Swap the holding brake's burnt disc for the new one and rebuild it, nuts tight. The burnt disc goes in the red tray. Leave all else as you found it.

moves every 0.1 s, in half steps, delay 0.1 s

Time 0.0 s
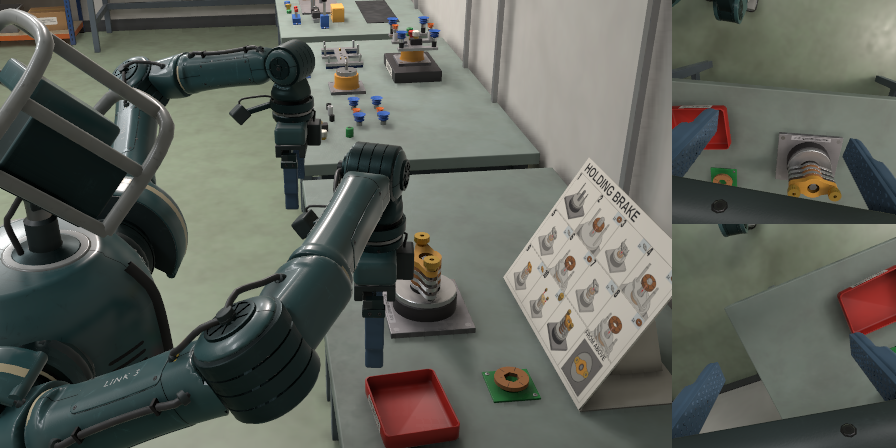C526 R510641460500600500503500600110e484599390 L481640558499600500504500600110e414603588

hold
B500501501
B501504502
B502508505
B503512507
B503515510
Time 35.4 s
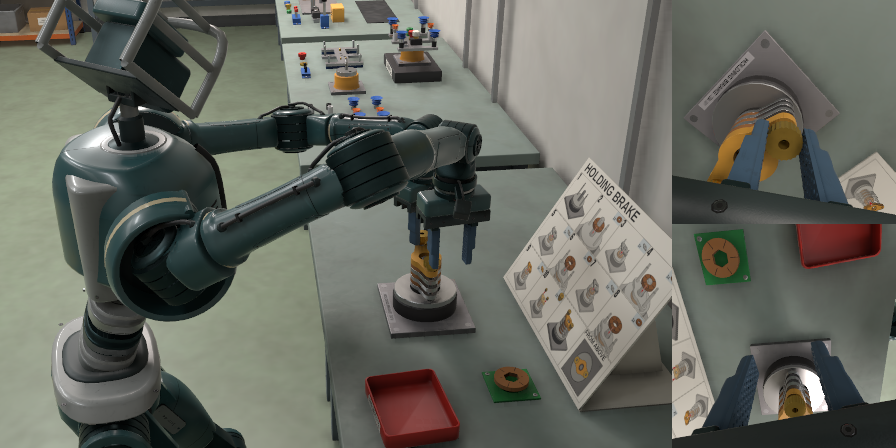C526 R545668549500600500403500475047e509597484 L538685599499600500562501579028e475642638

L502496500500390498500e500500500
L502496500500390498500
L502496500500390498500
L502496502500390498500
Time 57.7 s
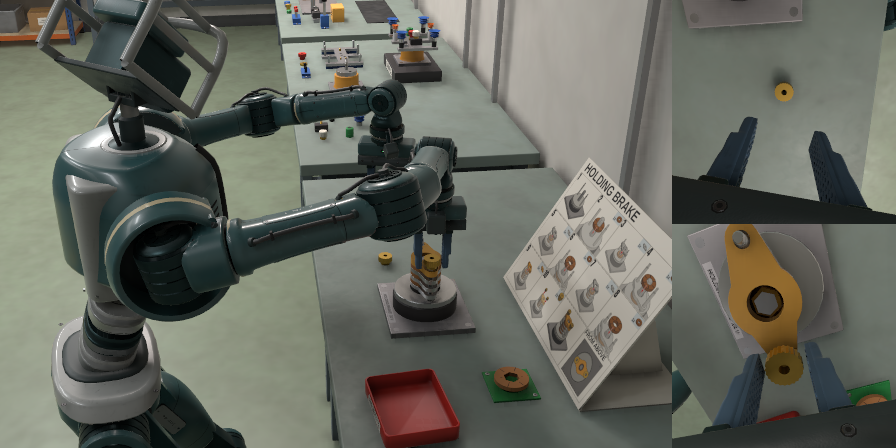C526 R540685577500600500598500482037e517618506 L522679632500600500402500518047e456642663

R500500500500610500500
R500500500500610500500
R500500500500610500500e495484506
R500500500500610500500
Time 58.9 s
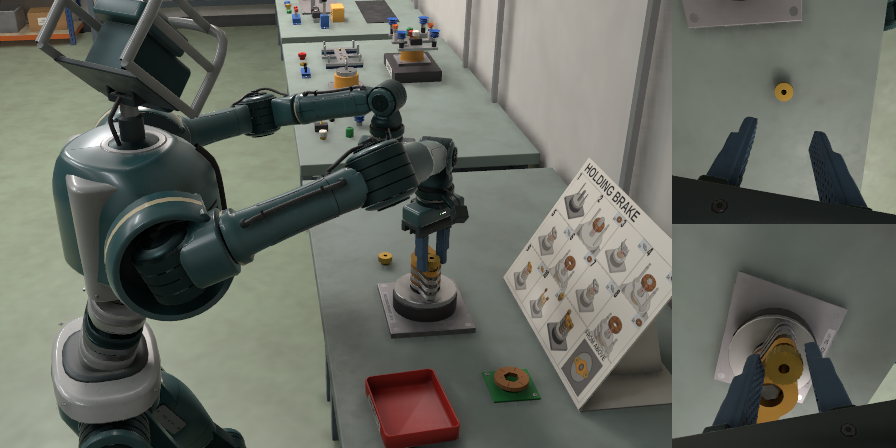C526 R540685577501600500411501455037e514608509 L522679632500600500402500518047e456642663

R500498500500518502500
R500500500500436500500
R500500500500398500500
R500500500500390500500e506514495
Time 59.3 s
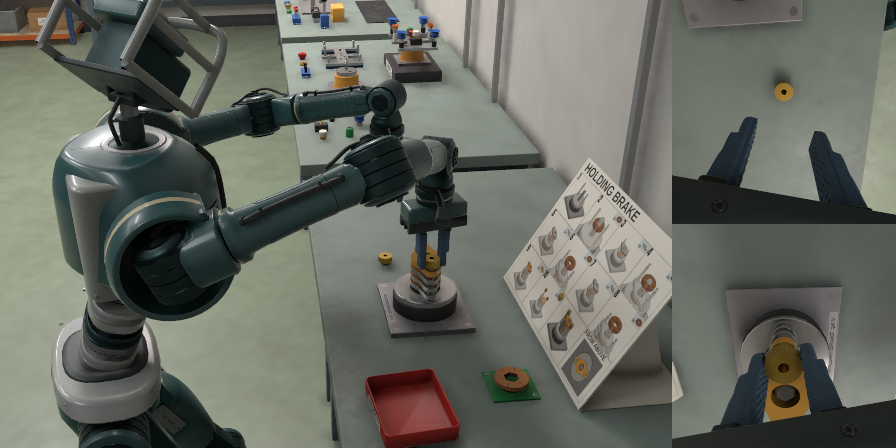C526 R540685577500600500413500451028e515610508 L522679632500600500402500518047e456642663

R502500500500388498500
R502500500500388498500
R500500500500390500500
R500500500500390500500
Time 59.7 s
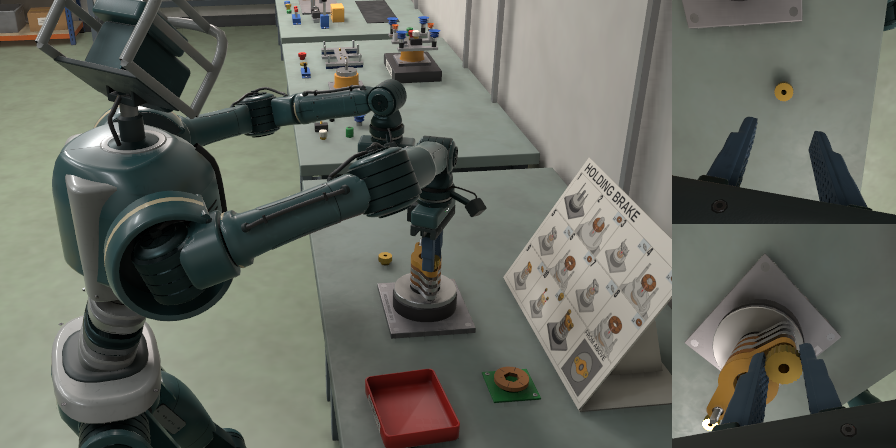C526 R540685577500600500478500402028e516613507 L522679632500600500402500518047e456642663

R500500500500390500500
R500502500500388500500
R500502500500388498500
R500502500500390498500e502506498
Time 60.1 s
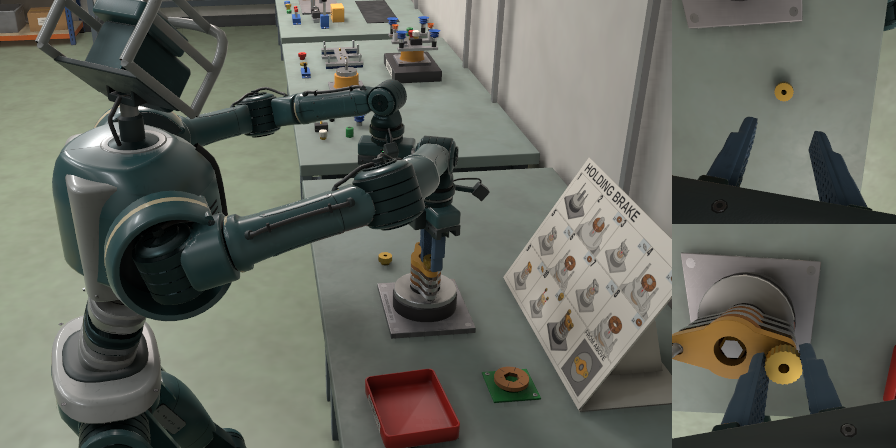C526 R540685577500600500557500418028e517617506 L522679632500600500402500518047e456642663

R500502500498390500500
R500502500498390500500
R500502502500388498500
R500502502500390500500
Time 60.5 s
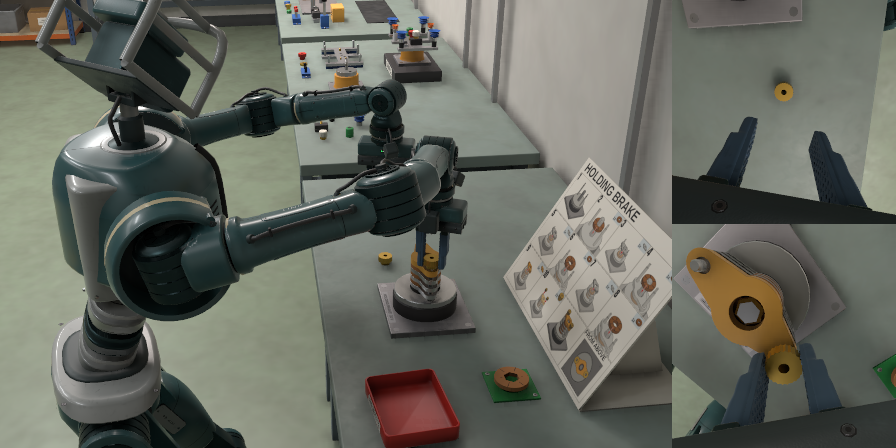C526 R540685577500600500599500487028e518619505 L522679632500600500402500518047e456642663

R500502502500390500500
R500502500500390500500
R500502500500388500500
R500502500500388500500
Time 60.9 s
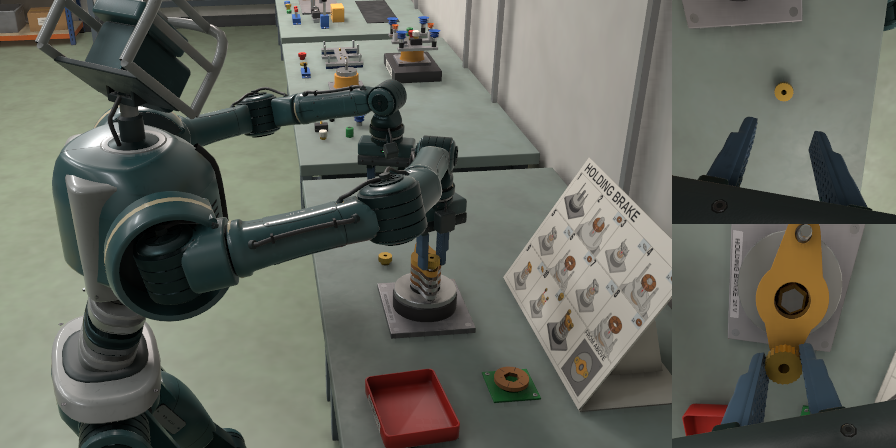C526 R540685577500600500577500564028e518622505 L522679632500600500402500518047e456642663

R500502502500388500500e500504500
R500502502500388500500
R500502502500388500500
R500502500500390500500
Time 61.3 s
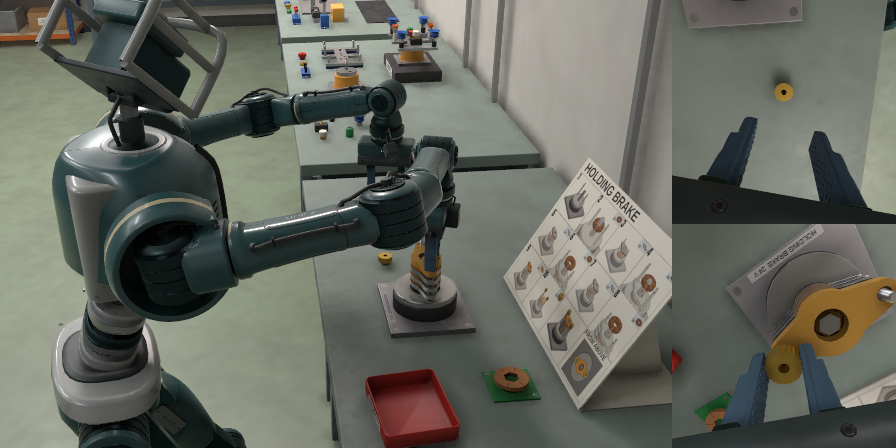C526 R540685577500600500504500600028e519624505 L522679632500600500402500518047e456642663

R500502500500390500500
R500502500500398500500
R500502500500436498500
R500502500500476498500
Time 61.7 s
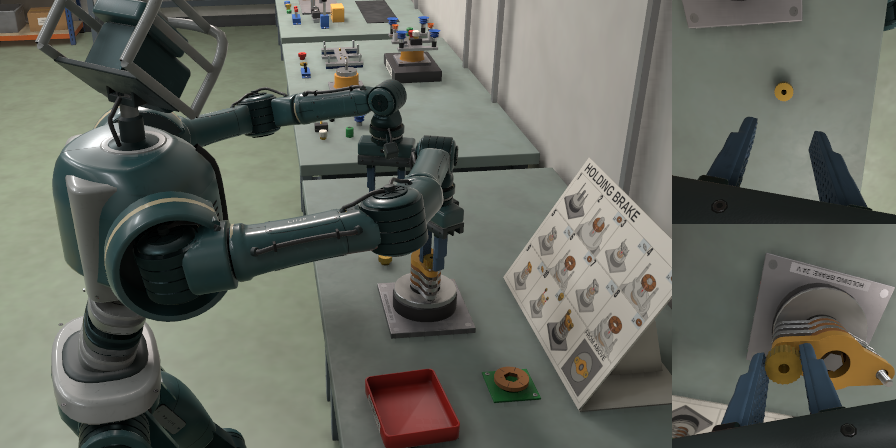C526 R540685577500600500433500575028e519625504 L522679632500600500402500518047e456642663

hold
hold
R500502500500548500510
R500502500500594500509e498486502
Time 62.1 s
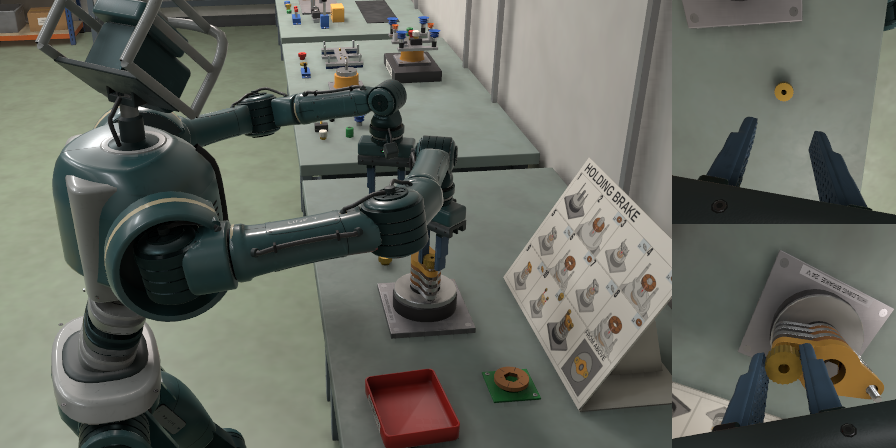C526 R540685577500600500433500574028e519626504 L522679632500600500402500518047e456642663

R500500500500610500500
R500498502500612500500
R500500500500610500500
R500500500500610500500
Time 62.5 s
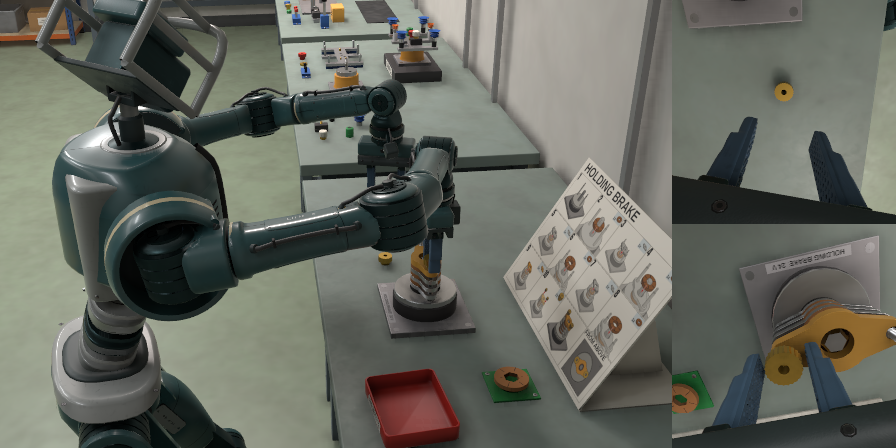C526 R540685577500600500509500600037e519623505 L522679632500600500402500518047e456642663

R500500500500610500500
R500500500500610500500
R500500500502612500500e498486502
R500500500502612500500
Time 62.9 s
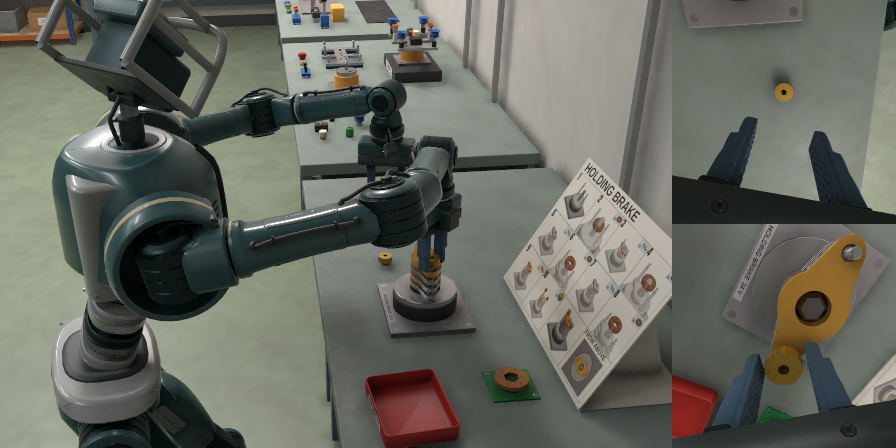C526 R540685577500600500579500561037e518621505 L522679632500600500402500518047e456642663

R500500500500610500500
R500500500500610500500
R500500500500610500500
R500500500500610500500
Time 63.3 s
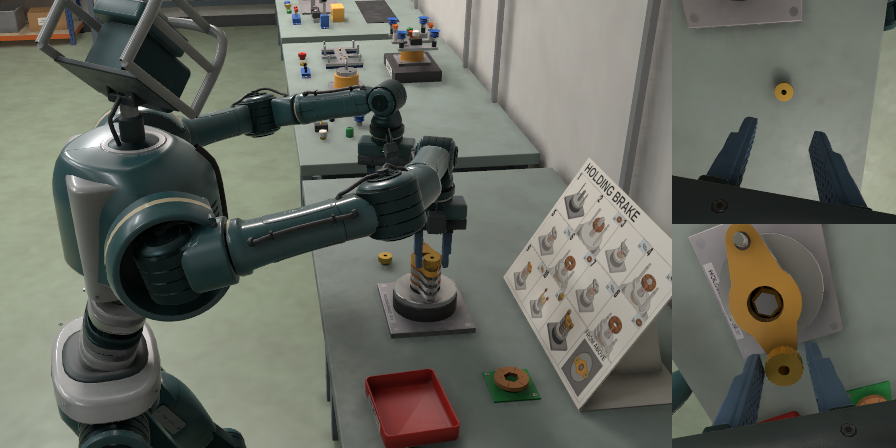C526 R540685577500600500598500482037e518619505 L522679633500600500402500518047e456642663

R500498500500610500500e496484504
R500500500500612500500
R500500500500610500500
R500500500500612500500
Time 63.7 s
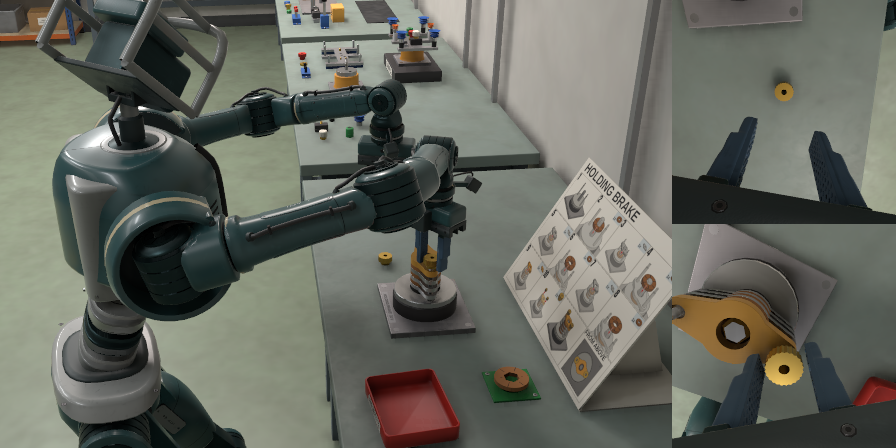C526 R540685577500600500553500415037e517616506 L522679632500600500402500518047e456642663

R500500500500610500500e494480505
R500500500500610500500
R500498500500610500500
R500500500500612500500
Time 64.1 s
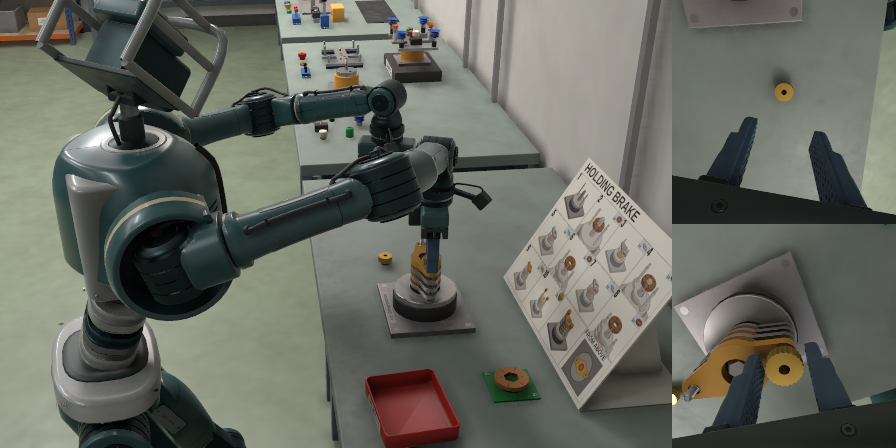C526 R540685577500600500474500404037e516612508 L522679632500600500402500518047e456642663

R500500500502612500500
R500500500500610500500
R500498500500610500500
R500498502500596500463
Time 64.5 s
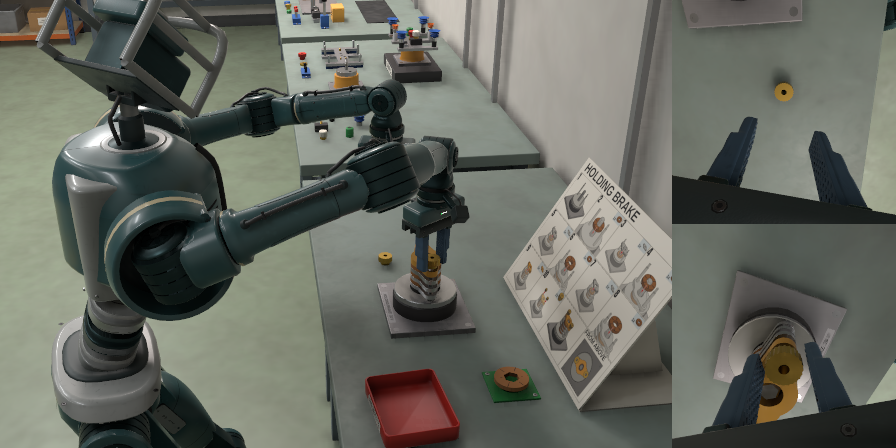C526 R540685577500600500411500455037e514609509 L522679632500600500402500518047e456642663

R500500500500518500500
R500500500500434500500e502506496
R500500498500396500500
R502500498500390500500
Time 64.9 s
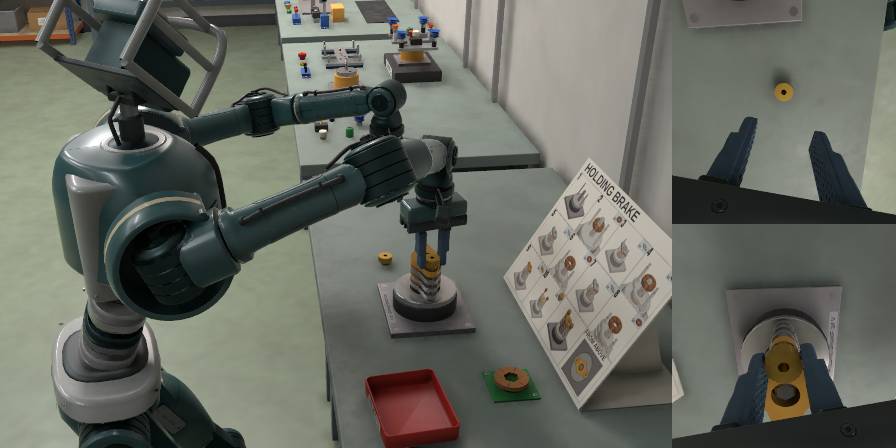C526 R540685577500600500413500451029e514609509 L522679632500600500402500518047e456642663

R502500500500390500500
R502500500500388498500
R502500500500388498500
R502498500500390500500
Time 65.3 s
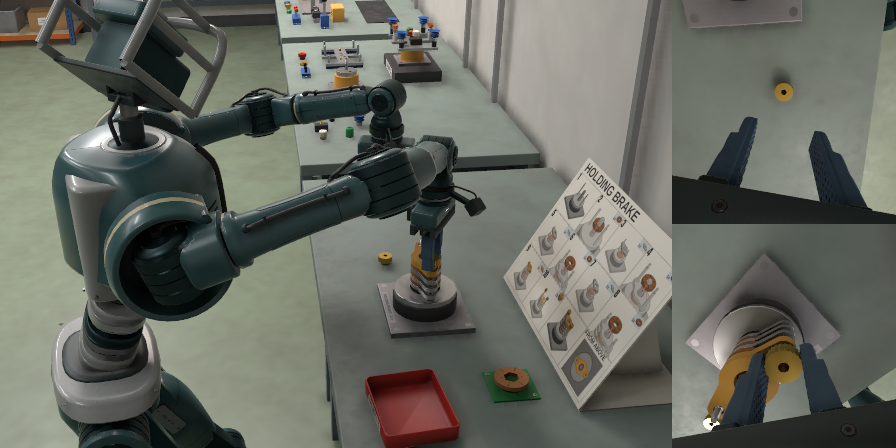C526 R539685577500600500478500402029e516614507 L522679632500600500402500518047e456642663

R502498500500390500500
R502498500500388498500
R502498502500388498500e502506498
R502498502500390498500
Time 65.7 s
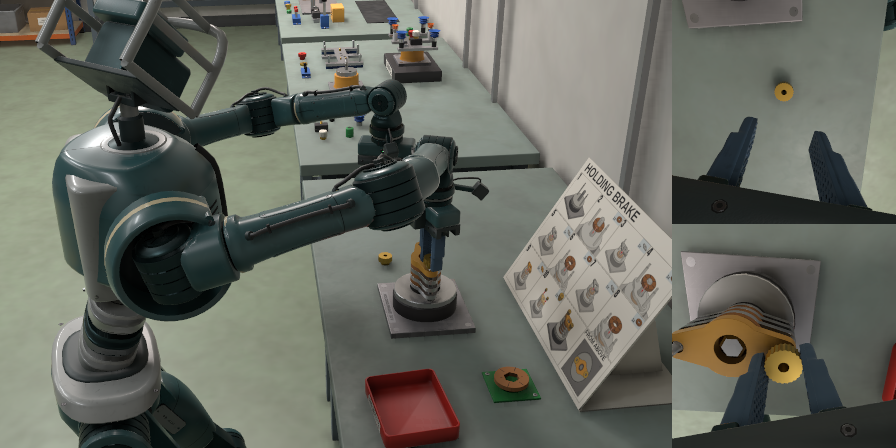C526 R539684577500600500557500418029e517617506 L522679632500600500402500518047e456642663

R502498502500390500500
R502498502500390500500
R500498502500390498500
R500498502500388498500
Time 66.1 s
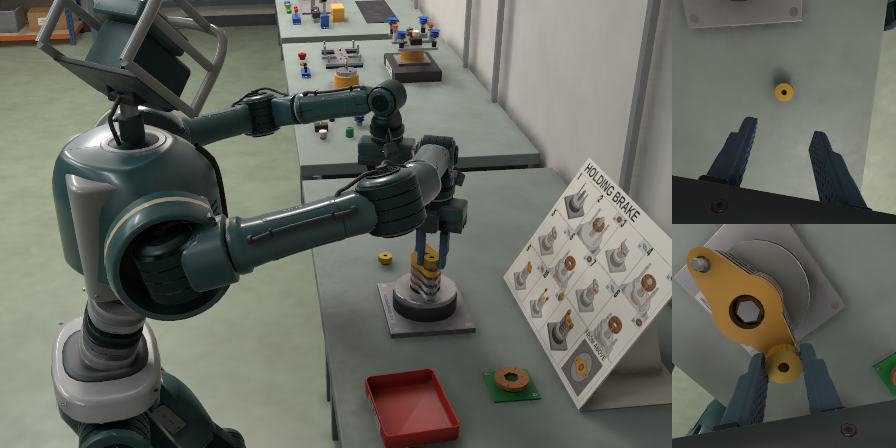C526 R540684577500600500599500487029e518619505 L522679632500600500402500518047e456642663

R500498502500388500500
R500496502500390500500
R500496502500388500500
R498496502500390500500e500502500
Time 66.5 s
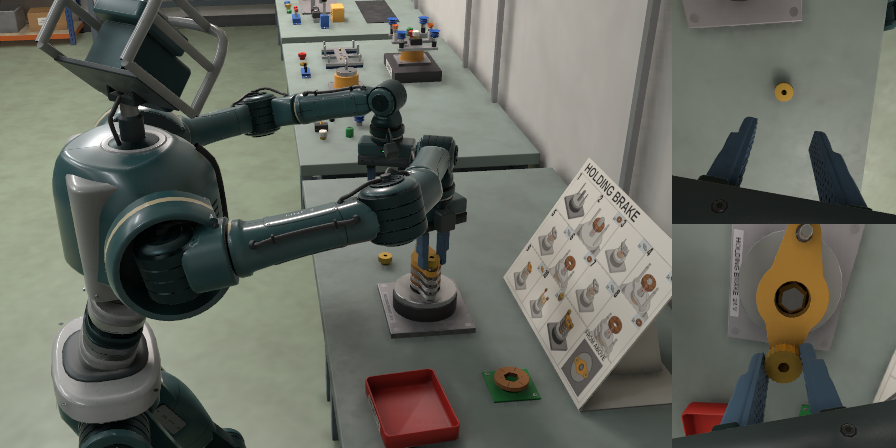C526 R540684577500600500576500565028e518622505 L522679632500600500402500518047e456642663

R498496502500390500500
R498496502500388500500
R498496502500390500500
R498500500498390500500
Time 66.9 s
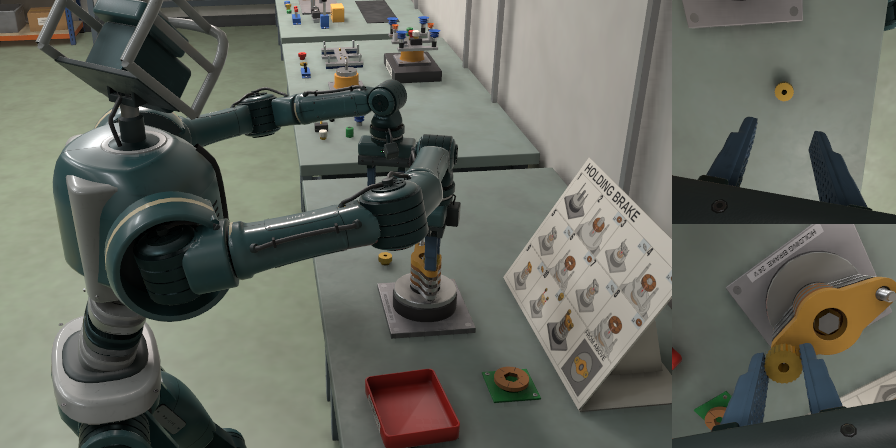C526 R540684577500600500503500600028e519624504 L522679632500600500402500518047e456642663

R500500500498390500500
R500498500500398500500
R500500500500438500500
R500500500500476500500
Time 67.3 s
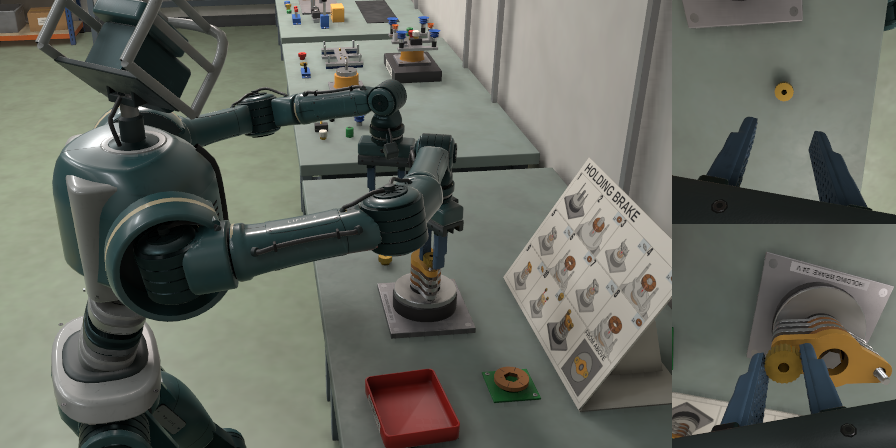C526 R540683577500600500433500574028e519625504 L522679633500600500402500518047e456642663

hold
hold
R500480498 L505500488500520500529
R501462494500502500500 L508500477500544500500
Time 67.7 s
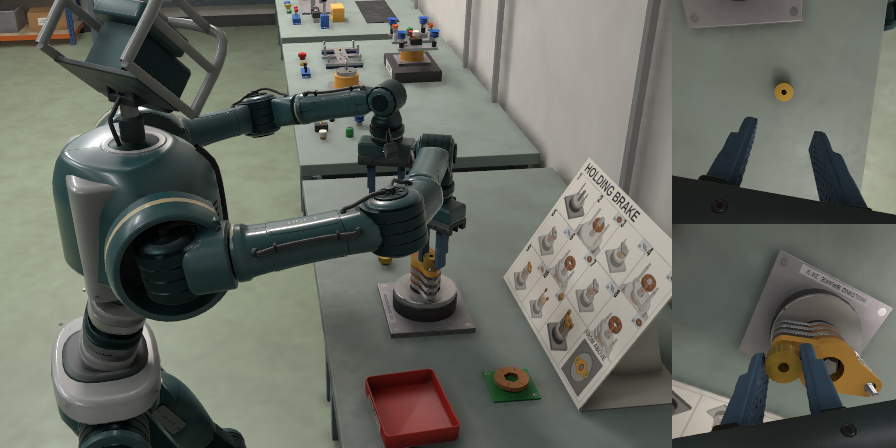C526 R540683577500600500430500571028e519625504 L522679632500600500402500520047e457642662

R502466472500504500500e498474474 L513500463500568500500
R505480446500506502500 L518500451500586500500
R509492418500510502500 L521498446500594500500
R511502401500512500500 L521498446500598500500
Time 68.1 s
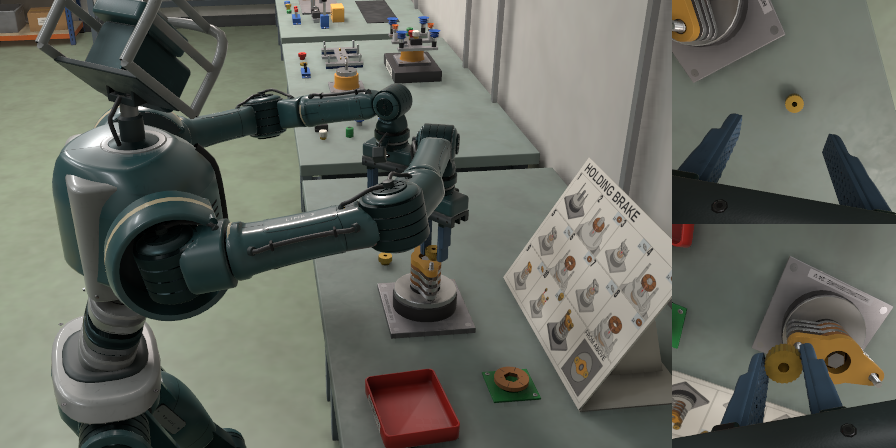C526 R541677569500600500432500574028e519621493 L525679623500600500427500568076e462642657

R511522397500510500500 L521500446500600500500e529488468
R510544411498508502500 L521500448502598500500e527484468
R508576436498508502500 L521500448502600500500
R503598466 L521500446500598500500
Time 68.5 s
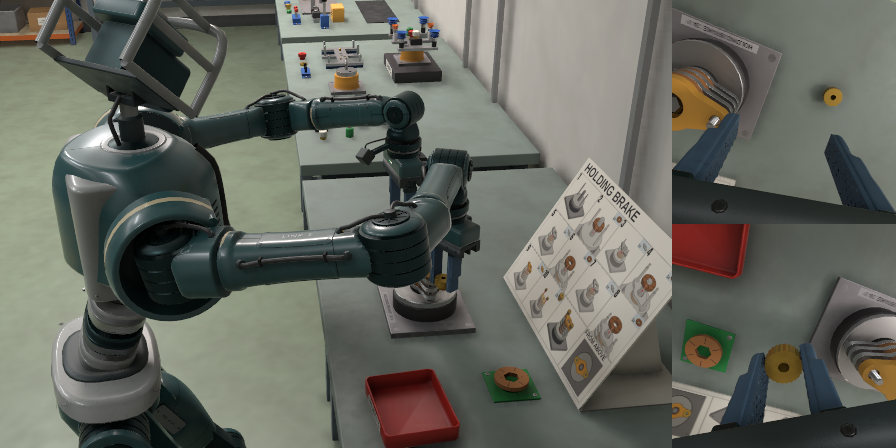C526 R544684548500600500438500579028e518626476 L530679612500600501493499600076e469639649

R501604486 L521500446500598500500
R501600494 L521500446500600500500
R500582498 L521500448500600500500
R500564500 L519500447500600500500
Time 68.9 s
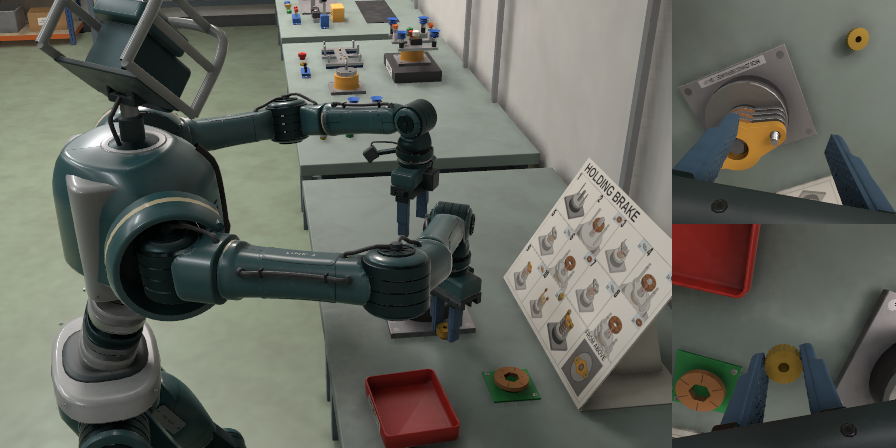C526 R544706545499600500439500579028e518636476 L535679600500600500563500578076e475638640

R500540502 L518500449500592500500e520488460
R500526500 L516500455500580500500e517484463
R500518498e500500502 L513498467500560498500e514492475
R500516500 L508500479500542498500
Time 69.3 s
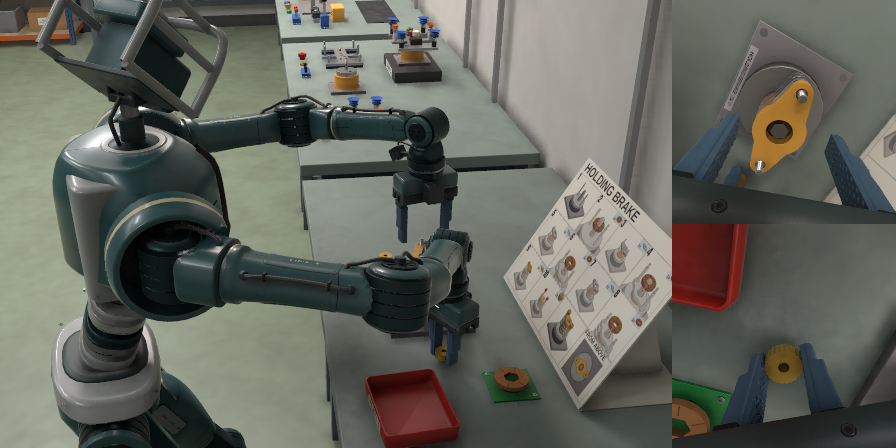C526 R544714545500600500439500579028e518639477 L538679590500600500597500524076e479636632

R500508502 L505500490500522500500
hold
hold
hold
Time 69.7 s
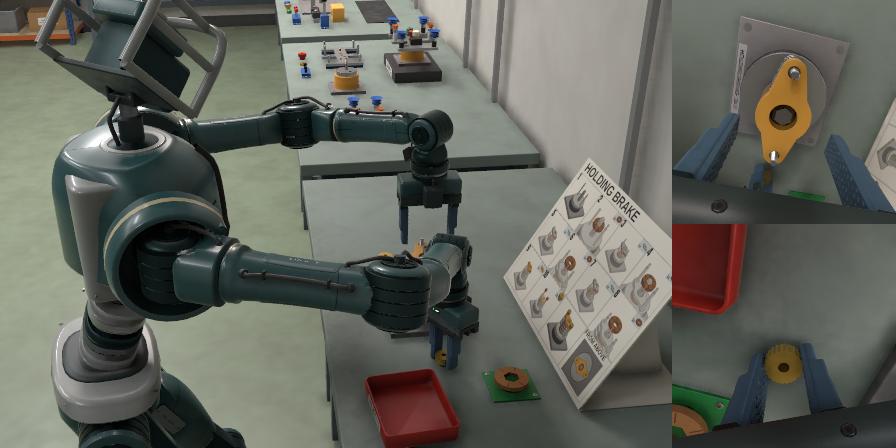C526 R544715545500600500439500579028e518638478 L539679588500600500599500510076e479636631

R500506500500500500518
R500504500 L500504500
R500486500 L500522500
R500458502500500500534 L500542502
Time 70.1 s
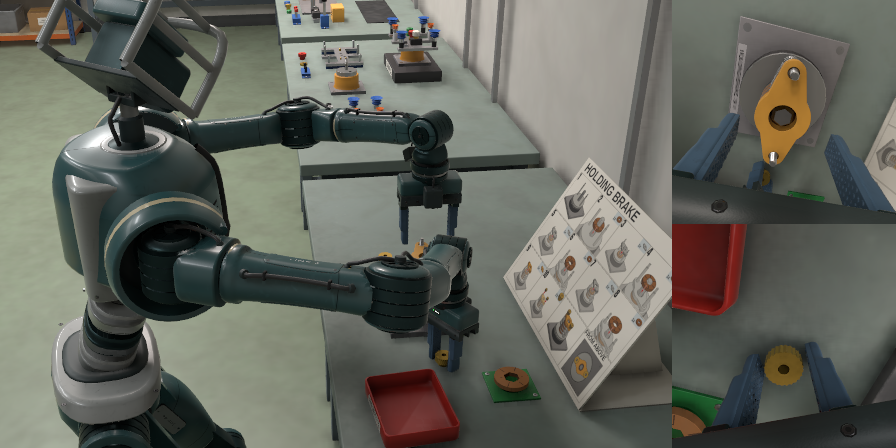C526 R544716545500600500439500579046e518638477 L539680588500600500599500511076e479637631

R500430502 L500558502
R500414500 L500562500
R500404500 L500564500
R500402500 L500560500
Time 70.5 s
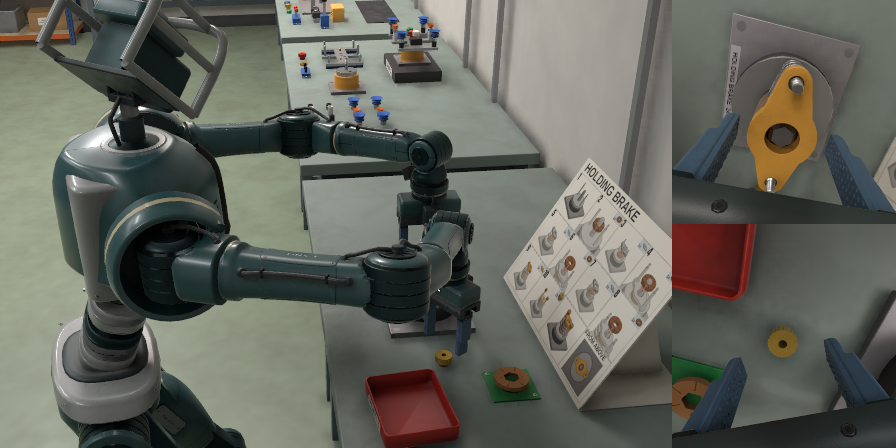C526 R544700545500600500439500579076e518631475 L539692588500600500599500511076e478644631

R500410502 L500548500
R500424502 L500532500
R500442500 L500518500
R500462500500500500500
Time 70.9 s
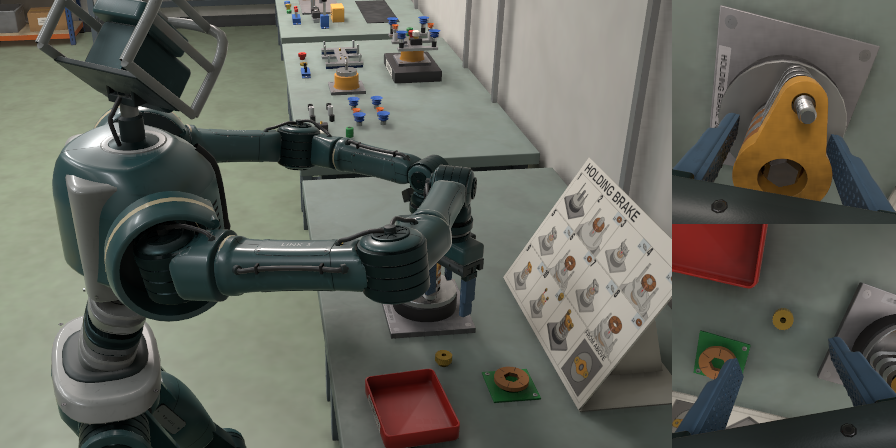C526 R544681546500600500439500579076e517624475 L539702588500600500599500511076e478648631

R500482500
hold
hold
L500498500500500500460
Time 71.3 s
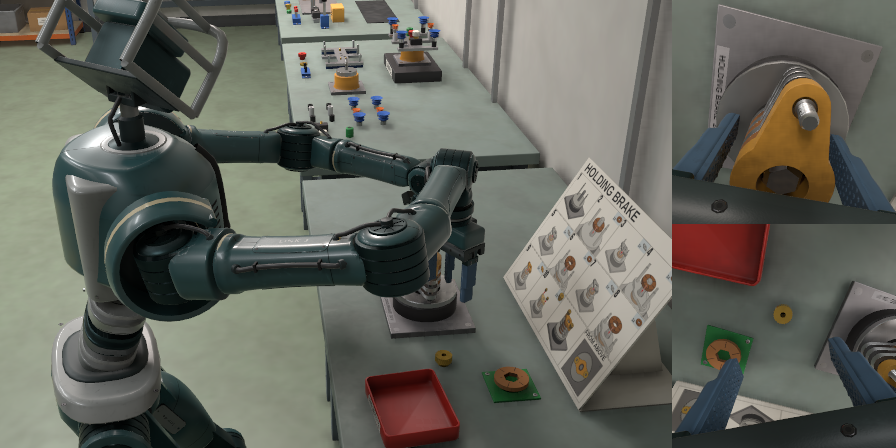C526 R544678546500600500439500579076e517623475 L539702588500600500599500511076e478648631

R500500500 L500500500500500500460
L500500500500500500460
L500500500500500500460
L500500500500500500490
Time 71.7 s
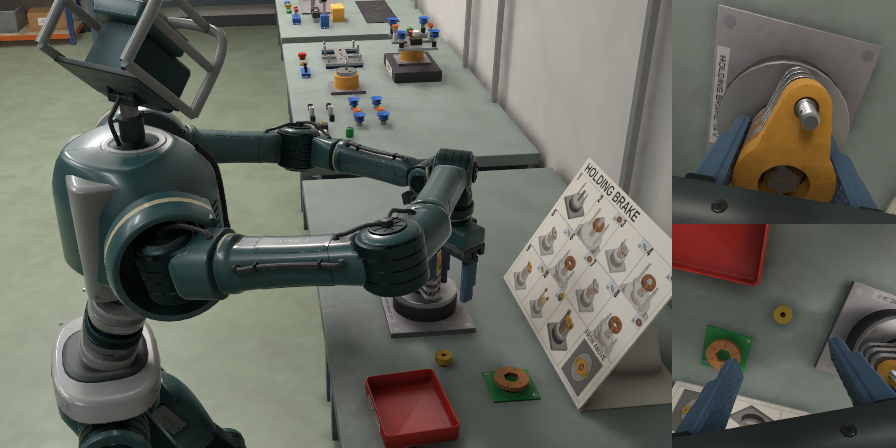C526 R544678546500600500439500579076e517623475 L539702588500600500599500511058e478648631

L500500500500500500490
L500500500500500500490
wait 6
L500486500
L500470500
L502448500e504468502
L500438500
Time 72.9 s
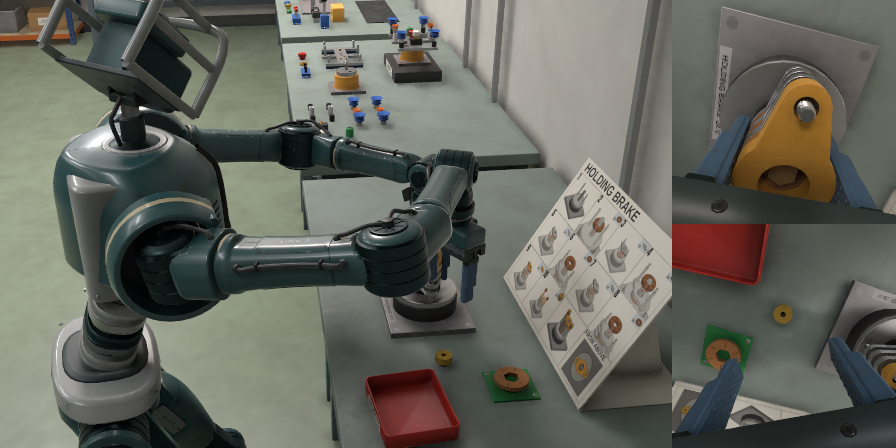C526 R544678546500600500439500579076e517623475 L539697588499600500599501511058e478645631

L500430500
L500432500
L500436500
L498442504
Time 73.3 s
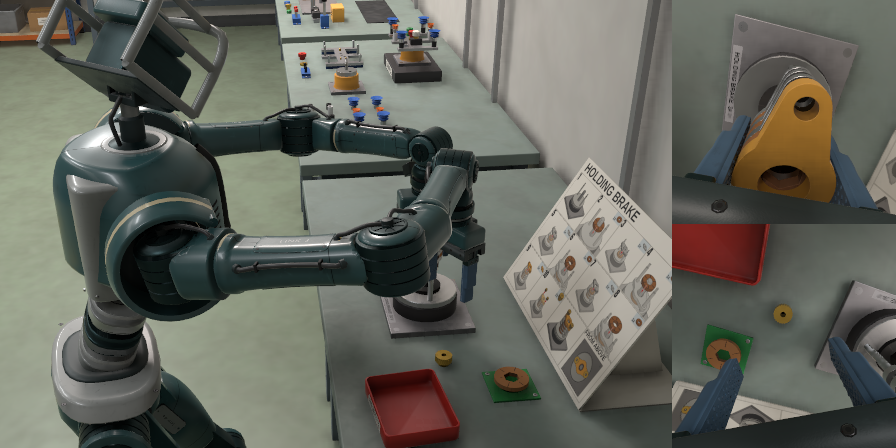C526 R544678546500600500439500579076e517623475 L539684588500600500599500511058e479639631

L492456525
R500500502500504500500 L486470551
R496500518500518500500e503490516 L477484576
R495500536500538500500 L472492588
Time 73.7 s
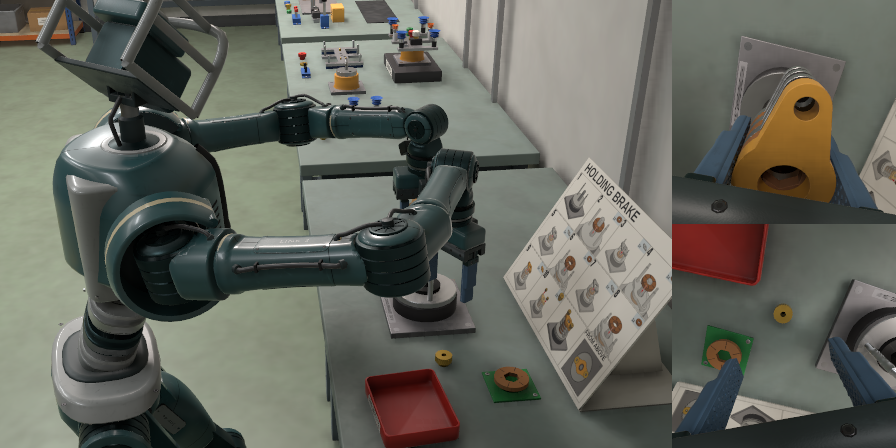C526 R544678547500600500444500583076e517622476 L536678598500600500599500510058e475637639

R493500556500562500500 L472496596e458498571
R490502573500582500500 L472496596e454494564
R489502585500594500500 L474492594
R490502591500602498500 L472494594
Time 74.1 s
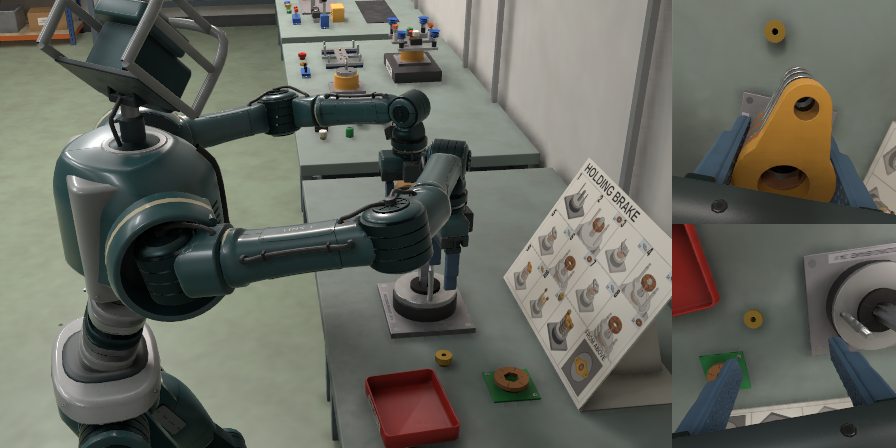C526 R542678562500600500497500600076e519620490 L530678619500600500599500510058e465637654

R490504591500604498500 L472496596
R490502588502598500500 L472494594
R489502577502588500500 L474492590
R492502566502576498500 L475494584
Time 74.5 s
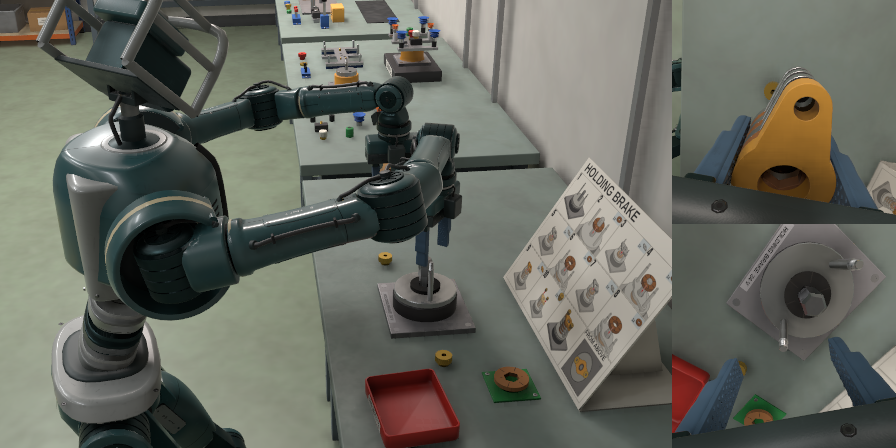C526 R539679581499600500565501576076e517620509 L524678639500600500599500510058e455638664

R494500550500556498500 L480494567
R495500532500538498500 L486494545
R499500514502518500500 L494492520
R500500502502506500500
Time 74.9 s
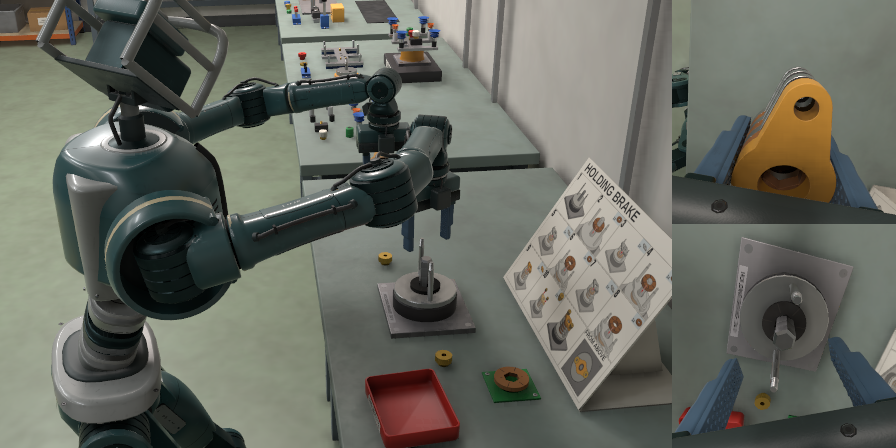C526 R538680589500600500585501552076e515621517 L521678650500600500599500511058e450638668

L500494498
hold
R500498500 L498494500
hold
L498492498
